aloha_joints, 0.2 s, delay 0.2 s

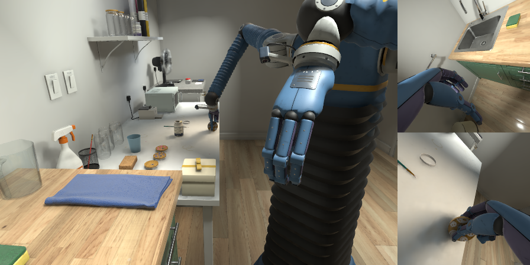R joints 70 130 -126 126 -132 71 -21, -41 -745 28, 5 4 -100, -82 -57 -7, 14, tips 15 29 145, 24 58 142, 6 59 141, -9 33 61. L joints 98 50 -90 116 65 -88 82, 679 200 393, -7 -2 -100, -96 -26 7, 70, tips 15 1 143, 23 -84 142, 6 -84 142, -11 -85 138. Torso joints 442. Camera 1016 381 585, -60 -72 -36, -76 65 -3
[1.709, 0.869, -1.565, 2.032, 1.127, -1.541, 1.423, 0.60, 0.015, 0.001, 0.143, 0.023, -0.084, 0.142, 0.006, -0.084, 0.142, -0.011, -0.085, 0.138, 1.215, 2.262, -2.200, 2.203, -2.308, 1.240, -0.370, 0.12, 0.015, 0.029, 0.145, 0.024, 0.058, 0.142, 0.006, 0.059, 0.141, -0.009, 0.033, 0.061, 0.442]

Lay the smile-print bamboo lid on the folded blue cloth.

[1.709, 0.869, -1.565, 2.032, 1.127, -1.541, 1.423, 0.60, 0.015, 0.001, 0.143, 0.023, -0.084, 0.142, 0.006, -0.084, 0.142, -0.010, -0.085, 0.138, 1.204, 2.271, -2.179, 2.210, -2.296, 1.244, -0.380, 0.00, 0.016, 0.045, 0.144, 0.022, 0.049, 0.138, 0.006, 0.050, 0.138, -0.009, 0.034, 0.059, 0.442]
